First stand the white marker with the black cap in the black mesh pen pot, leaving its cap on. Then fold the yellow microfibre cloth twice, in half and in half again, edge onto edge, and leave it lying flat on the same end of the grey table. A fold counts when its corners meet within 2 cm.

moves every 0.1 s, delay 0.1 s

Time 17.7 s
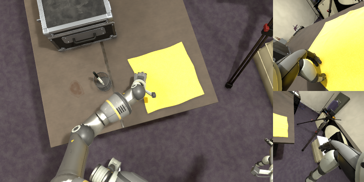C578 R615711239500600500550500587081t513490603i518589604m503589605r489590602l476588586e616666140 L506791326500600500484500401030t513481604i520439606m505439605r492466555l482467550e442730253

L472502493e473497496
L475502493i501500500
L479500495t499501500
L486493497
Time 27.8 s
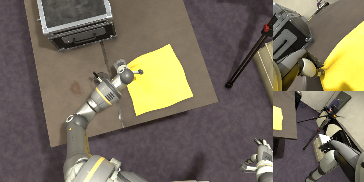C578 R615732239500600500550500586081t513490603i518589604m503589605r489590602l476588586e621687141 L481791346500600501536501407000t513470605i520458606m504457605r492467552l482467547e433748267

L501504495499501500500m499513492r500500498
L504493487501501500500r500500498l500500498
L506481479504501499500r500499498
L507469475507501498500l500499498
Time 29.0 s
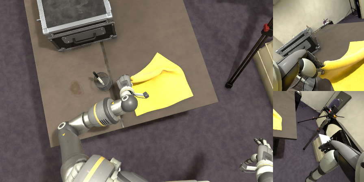C578 R615732239500600500550500586081t513490603i518589604m503589605r489590602l476588586e621687141 L490766319507597524533521408000t513470605i521458606m505457605r492465547l482465542e423750258

L510527465510502497500e492510473
L509532467509501497500e494509473
L508532471508501498500e497508475
L507527477507501498500e499507479
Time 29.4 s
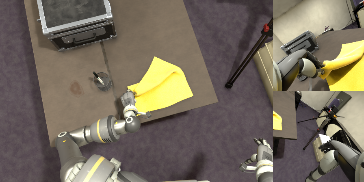C578 R615732239500600500550500586081t513490603i518589604m503589605r489590602l476588586e621687141 L495775304512592538533533411000t514470605i521458606m505457605r492464547l482465542e420754246

L505519484505501498500
hold
L500503498
hold
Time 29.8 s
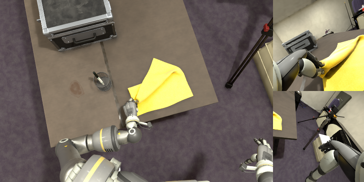C578 R615732239500600500550500586081t513490603i518589604m503589605r489590602l476588586e621687141 L497783297515588545533538414000t514469605i521457606m505457605r492464547l482465542e420757240

hold
L500500500
hold
L501506497
L501514493
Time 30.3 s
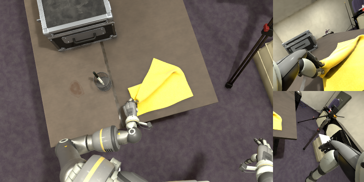C578 R615732239500600500550500586081t513490603i518589604m503589605r489590602l476588586e621687141 L497783297515588545533538414000t514469605i521457606m505457605r492464547l482465542e420757240

L501517492
L502514493
L502508495
hold
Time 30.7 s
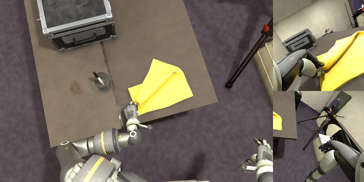C578 R615732239500600500550500586081t513490603i518589604m503589605r489590602l476588586e621687141 L498789294515588545533538414000t514469605i521457606m505457605r492464547l482465542e421758237

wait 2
Lt503470485i494516493m499512493l500500501
Lt501483492i497505497m499502497r499500502
Lt500503498i499490500m500489500r500501503l501501504
Lt499513500i499487500m501484501r500502507l500502504
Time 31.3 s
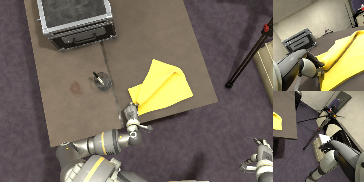C578 R615732239500600500550500586081t513490603i518589604m503589605r489590602l476588586e621687141 L498790293515588545533538414000t513469605i521457606m504457604r492464547l481465543e421758236

Lt499515500i500484499m501483501r500501504
Li499486499m501486501
Lt500509500i500494499m501495500r500500502l500500501
Li500499500m501500500l501500501
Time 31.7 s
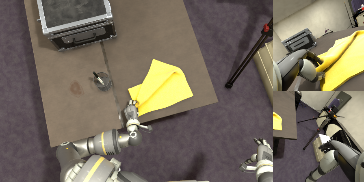C578 R615732239500600500550500586081t513490603i518589604m503589605r489590602l476588586e621687141 L498790293515588545533538414026t513479604i520440605m505439605r492466553l481467547e421758236

Lt499507501m500502500l501500501
L500499500r500500502l501500501
L500498500t499501501r500500501l500500502
L500497500t500493499i500502499m500503499r500500499l500500501
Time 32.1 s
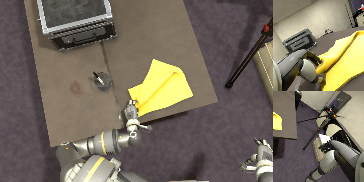C578 R615732239500600500550500586081t513490603i518589604m503589605r489590602l476588586e621687141 L498789293515588545533538414031t513482604i520439605m506439605r492466555l482467548e421758236

L501494496t501488498i499505499m500505499r500500497l500500498
L505486485t501489498e503502498
L509476477t500505501i500498501m500498501r500500502l500500501e507505496
L509463477t499509502r500500502l500500501e510506496
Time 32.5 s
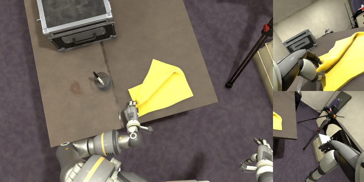C578 R615732239500600500550500586081t513490603i518589604m503589605r489590602l476588586e621687141 L499786291515588545533538414018t514473603i519443604m506443604r492466553l482467547e421758236

L507458483e512505499
L504463490r500500501l500500501e512505500
L502475496e510505496
L501488499
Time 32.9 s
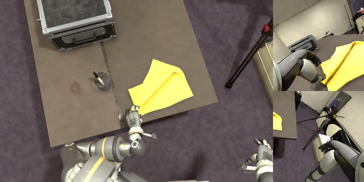C578 R615732239500600500550500586081t513490603i518589604m503589605r489590602l476588586e621687141 L502770283515588545533538414030t513482605i520439605m506439605r492466555l482467549e425761235

hold
hold
L500501501
hold
